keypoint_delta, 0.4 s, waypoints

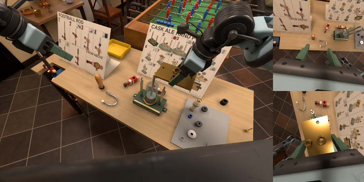R 149 326 312, -30 94 17, 49 0 87, 84. L -250 255 345, 32 87 39, 77 0 -63, 60. Base. Camera 580, 0 81 59, 100 0 0

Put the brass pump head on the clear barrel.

R424501520505500509497500492 L500500500 B500500500
